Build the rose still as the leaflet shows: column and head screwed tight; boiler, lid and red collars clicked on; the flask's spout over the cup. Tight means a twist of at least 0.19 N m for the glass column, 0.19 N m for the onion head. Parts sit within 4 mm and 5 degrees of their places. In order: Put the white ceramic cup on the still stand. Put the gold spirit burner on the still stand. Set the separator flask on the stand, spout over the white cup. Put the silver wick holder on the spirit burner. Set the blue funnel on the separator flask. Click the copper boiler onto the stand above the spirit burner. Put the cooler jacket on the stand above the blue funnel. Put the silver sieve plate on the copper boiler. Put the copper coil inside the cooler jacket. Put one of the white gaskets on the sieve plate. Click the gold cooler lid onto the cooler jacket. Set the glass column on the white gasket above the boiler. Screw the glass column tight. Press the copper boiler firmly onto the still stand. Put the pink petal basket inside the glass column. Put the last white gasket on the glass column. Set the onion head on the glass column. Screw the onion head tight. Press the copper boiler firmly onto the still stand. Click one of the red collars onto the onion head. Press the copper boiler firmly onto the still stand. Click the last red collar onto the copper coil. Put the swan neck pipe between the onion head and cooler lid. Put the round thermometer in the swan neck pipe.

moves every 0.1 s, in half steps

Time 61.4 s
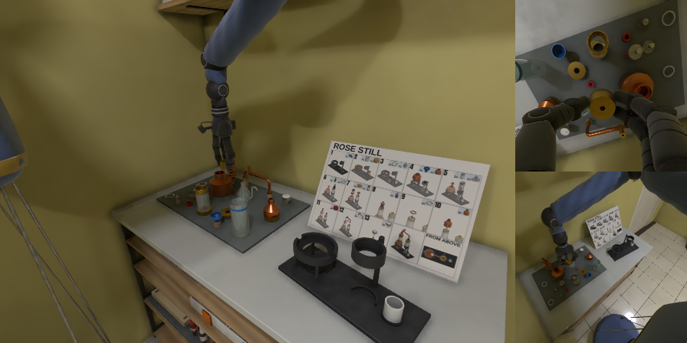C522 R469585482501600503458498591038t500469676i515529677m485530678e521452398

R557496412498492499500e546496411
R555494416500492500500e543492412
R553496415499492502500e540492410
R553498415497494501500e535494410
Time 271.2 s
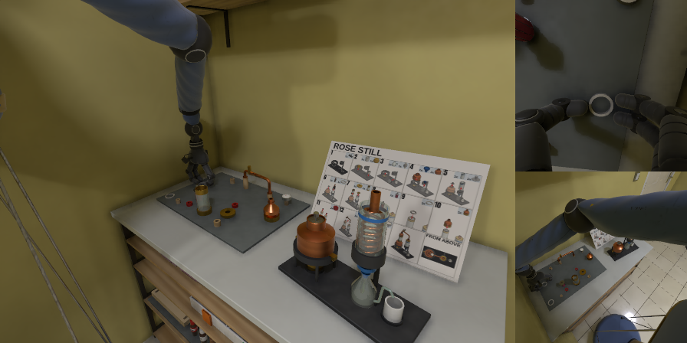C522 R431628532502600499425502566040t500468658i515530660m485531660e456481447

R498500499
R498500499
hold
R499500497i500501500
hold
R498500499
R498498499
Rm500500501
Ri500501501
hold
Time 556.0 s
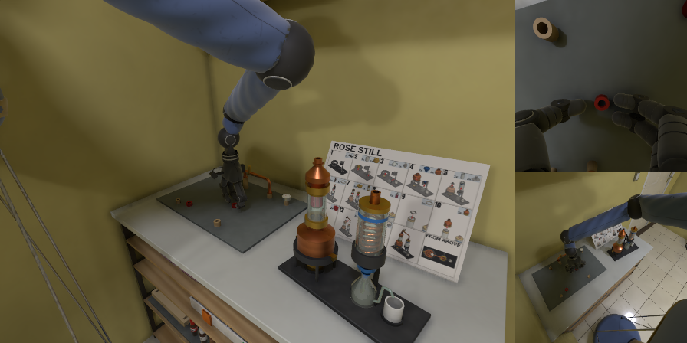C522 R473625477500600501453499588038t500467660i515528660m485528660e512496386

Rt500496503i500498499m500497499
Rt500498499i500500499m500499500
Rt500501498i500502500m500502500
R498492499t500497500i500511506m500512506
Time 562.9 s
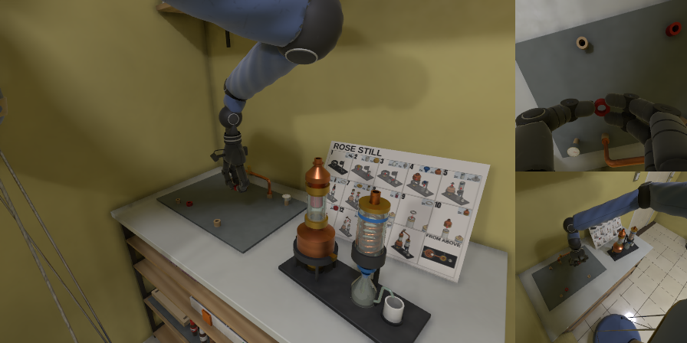C522 R478604469500600502452498588013t500479658i515515660m485516660e522482377

R533430452e541426462
R536432449e538424459
R537432447e534432450
R536434444e529444445
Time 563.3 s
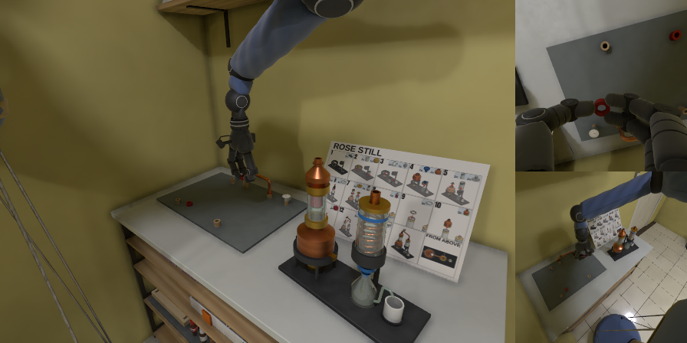C522 R486590458500600502452498588013t500480658i515515660m485516660e531466367

R533434447e527428451
R534432450497500501500e525428450
R535434448e522444442
R537442443e519462429
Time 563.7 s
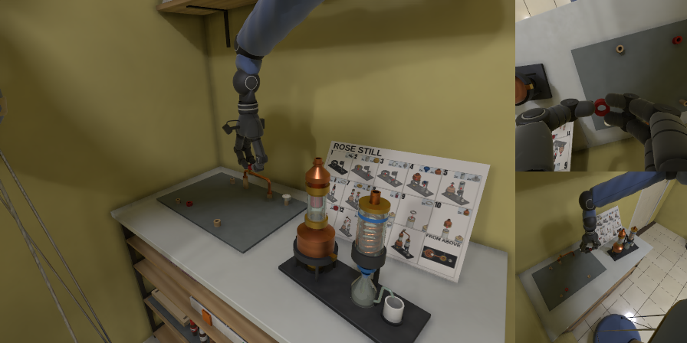C522 R494577447500600502452498588013t500480658i515515660m485516660e536453355

R541440444e517464426
R542442447e514464427
R540446442e511468428
R540442442e509468424
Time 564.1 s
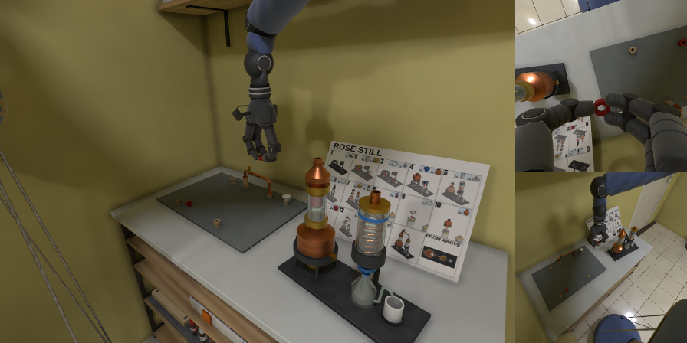C522 R503565435500600502452498588013t500480658i515515660m485516660e539445339

R538444441e506470420
R540444442e503470421
R540446442e500474424
R543446441e497478420
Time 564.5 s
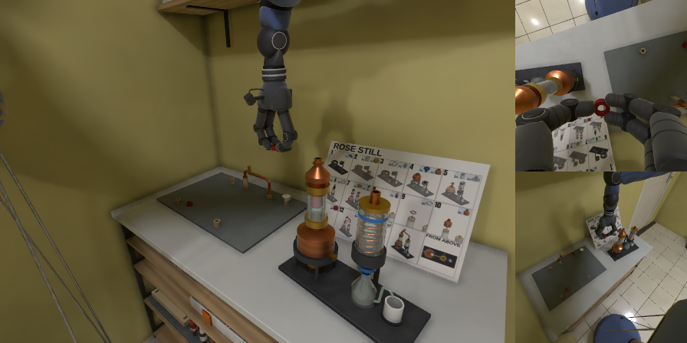C522 R512553422500600502452498588013t500480658i515515660m485516660e540439322

R544452437
R543466432e493484419
R543472432
R543480432e488456429
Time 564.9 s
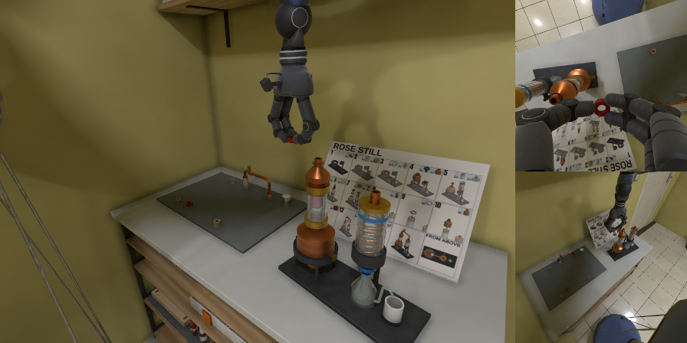C522 R522545408500600502452498588013t500480658i515515660m485516660e538434304

R541488435e487450440
R536494444e487476445
R528504453e489504450
R522504464e490508462
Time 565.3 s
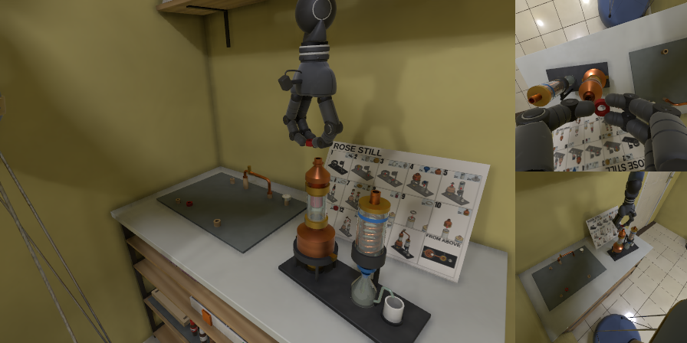C522 R530545395499600501452498588013t500480658i515515660m485516660e536428292

R516502477
R510500485
hold
R496498498
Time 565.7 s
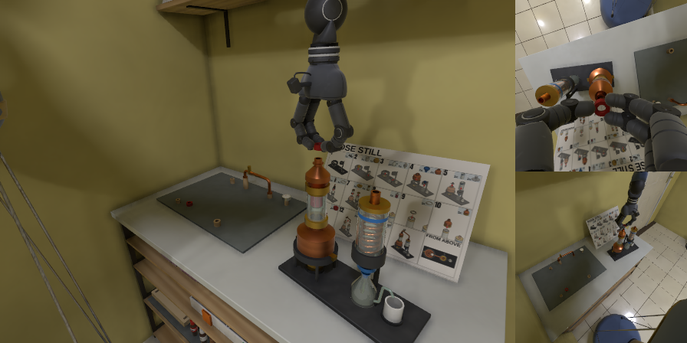C522 R533546392499600501452499588013t500480658i515515660m485516660e535429289

hold
hold
hold
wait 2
R495504497
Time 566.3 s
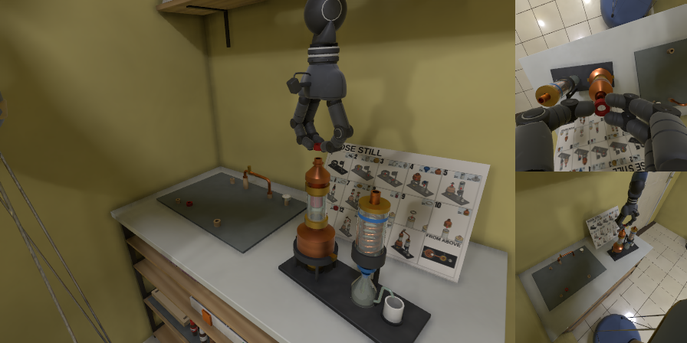C522 R533546392500600501452499588013t500480658i515515660m485516660e535429289

R494510495
R496514496
R496514498
R496512500
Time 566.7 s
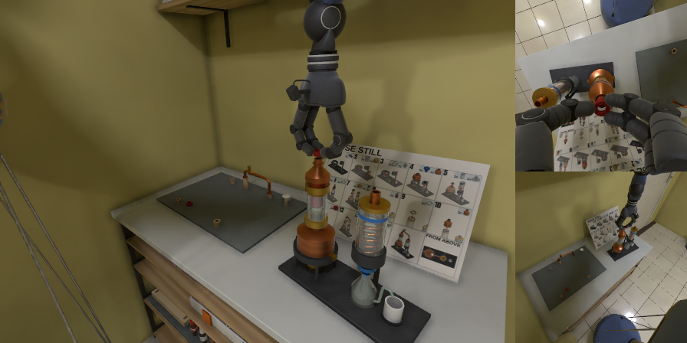C522 R533549391500600501452499588013t500480658i515515660m485516660e535430289

R496508500
hold
R496498498
hold
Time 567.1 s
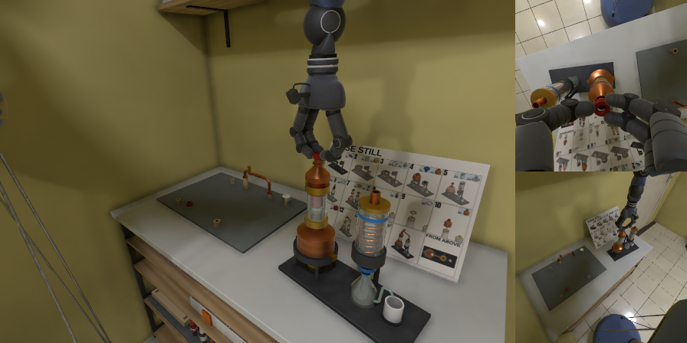C522 R533550391500600501452499588013t500480658i515515660m485516660e535431289

hold
hold
R497498501
hold
R496500500
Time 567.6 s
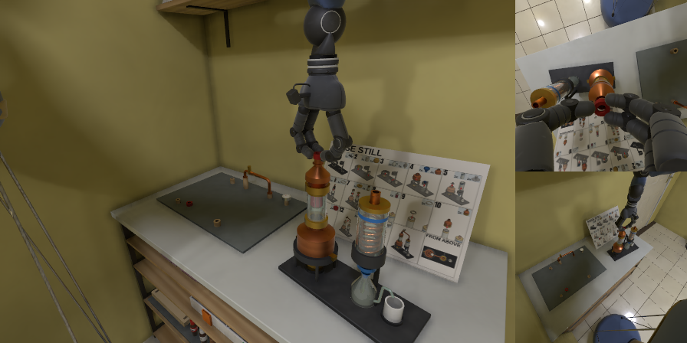C522 R533551391500600501452499588013t500480658i515515660m485516660e535431289

R496500498
R498500499
R498500499
R496502500
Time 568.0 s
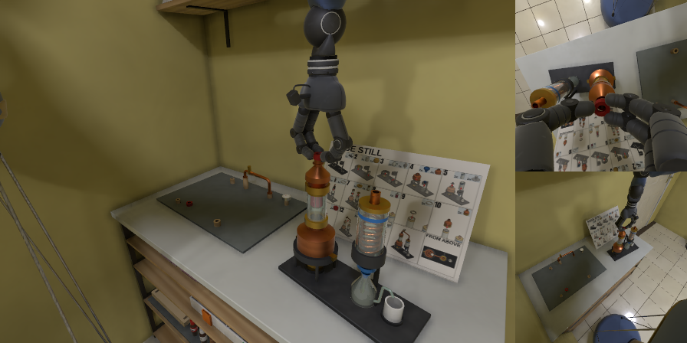C522 R533551391500600501452499588013t500480658i515515660m485515659e535431289

R496496500
hold
hold
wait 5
R495498502
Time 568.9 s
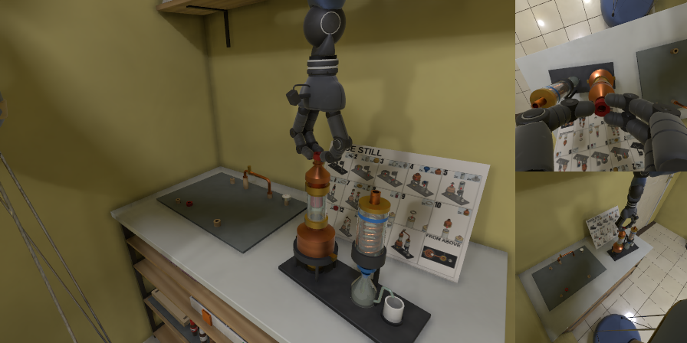C522 R533551391500600501452499588013t500480658i515515660m485515659e535431289

hold
hold
R497498501
R497500501
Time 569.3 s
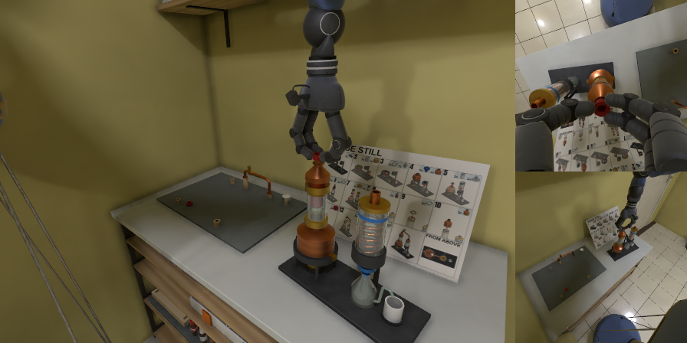C522 R533551391500600501452499588013t500480658i515515660m485515659e535431289

R498500499
R496500498
R496500498
R497500501
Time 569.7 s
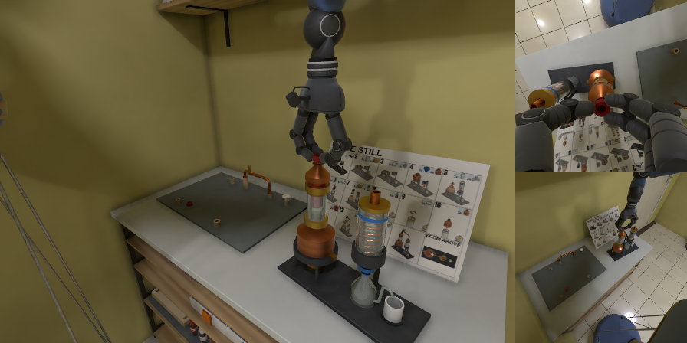C522 R533552391500600501452499588013t500480658i515515660m485515659e535431289

R497500501
R497500501
R496502500
R496502500
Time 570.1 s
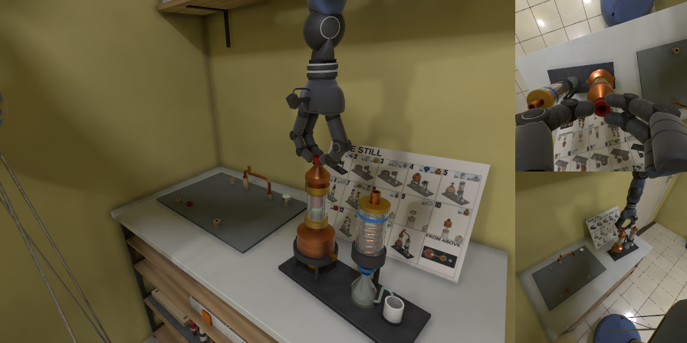C522 R533553391500600501452499588013t500480658i515515660m485515659e535432289

R496502500
hold
R496502500
hold
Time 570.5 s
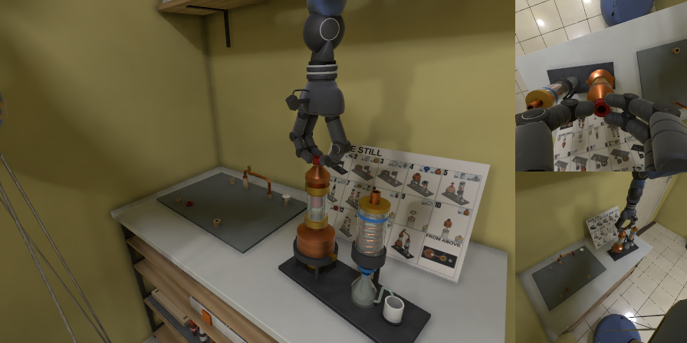C522 R533553391500600501452499588013t500480658i515514659m485515659e535432290

R497496501
R496494500
R496496500
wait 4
R496494500
hold
R497494501
hold
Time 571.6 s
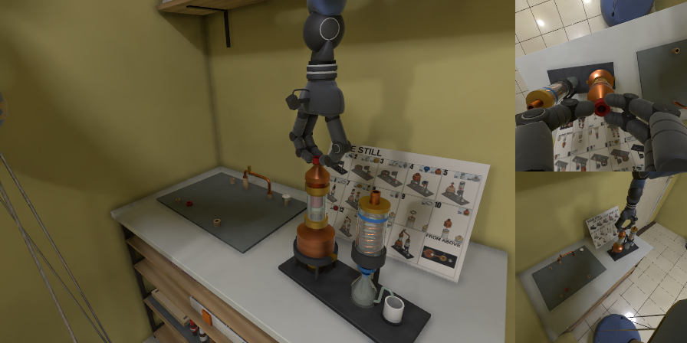C522 R533553391500600501452499588013t500479658i515515660m485516660e535432290

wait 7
R496496500
Rm500499500
Rt500501500i500499500
Rt500499500i500501500m500501500
Rt500498500i500502500m500502500
Rt500496500i500504500m500504500
R498498499t500496500i500505500m500505500
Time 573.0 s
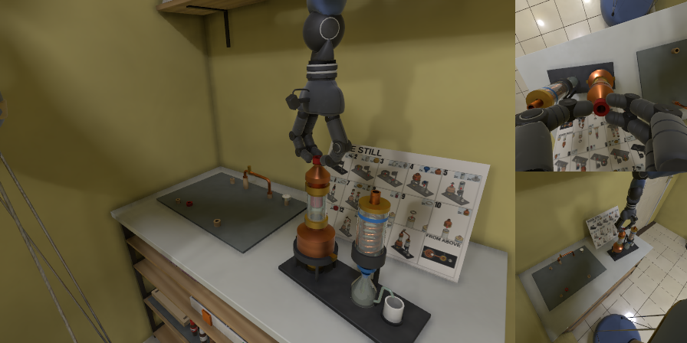C522 R533553391500600501452499588019t500476658i515517660m485518660e535432290

Rt500488502i500514500m500513500
Rt500492501
hold
Rt500499499
